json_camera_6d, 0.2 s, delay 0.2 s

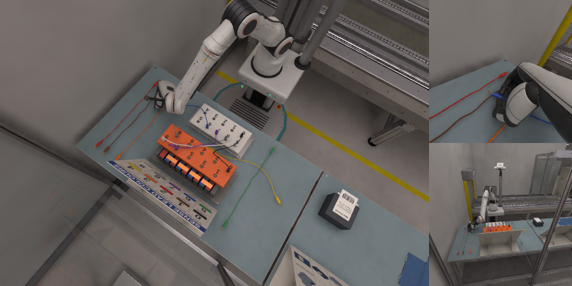R -306 -226 1258, -50 28 82, 4 -94 34, 1, tips 25 48 154, 26 78 156, 9 62 100, -14 57 89, -30 56 81. Base. Camera 1113, 5 -35 -94
{"arm": {"position": [-0.306, -0.226, 1.258], "rotation": [-0.863, -0.202, -0.462, 0.036, -0.938, 0.344], "gripper": 0.001, "thumb": [0.025, 0.048, 0.154], "index": [0.026, 0.078, 0.156], "middle": [0.009, 0.062, 0.100], "ring": [-0.014, 0.057, 0.089], "little": [-0.030, 0.056, 0.081]}, "base": [0.000, 0.000, 0.000]}

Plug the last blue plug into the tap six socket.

{"arm": {"position": [-0.299, -0.234, 1.248], "rotation": [-0.865, -0.190, -0.464, 0.029, -0.943, 0.332], "gripper": 0.000, "thumb": [0.025, 0.054, 0.152], "index": [0.027, 0.074, 0.154], "middle": [0.009, 0.062, 0.093], "ring": [-0.014, 0.058, 0.083], "little": [-0.030, 0.058, 0.075]}, "base": [0.000, 0.000, 0.000]}
